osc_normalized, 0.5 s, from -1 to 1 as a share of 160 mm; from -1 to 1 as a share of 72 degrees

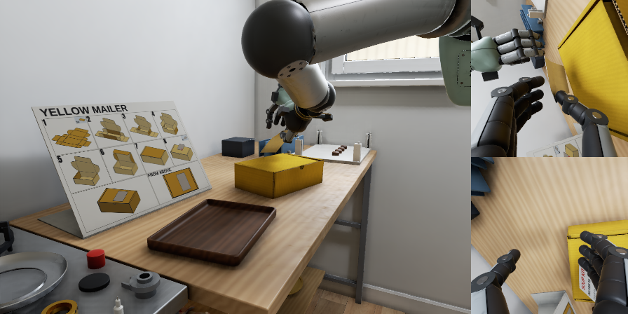R 654 -43 1001, 17 -2 -98, -97 14 -17, 92, tips 0 -56 145, 23 54 146, 0 54 146, -23 54 146. L 534 98 1024, 77 -48 -42, -25 39 -89, 18, tips 0 19 145, 23 -17 146, 0 -17 146, -23 -17 146. Base. Camera -53 911 1138, 68 -70 -20, -72 -70 -1

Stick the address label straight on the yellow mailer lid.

[-0.004, -0.007, -0.006, 0.000, 0.000, 0.000, -0.47, 0.000, 0.000, 0.000, 0.000, 0.000, 0.000, 0.000, 0.000, 0.000, 0.000, 0.000, 0.000, -0.001, -0.010, 0.007, 0.000, 0.000, 0.000, 0.71, 0.000, 0.000, 0.000, 0.000, 0.000, 0.000, 0.000, 0.000, 0.000, 0.000, 0.000, 0.000, 0.000, 0.000, 0.000]
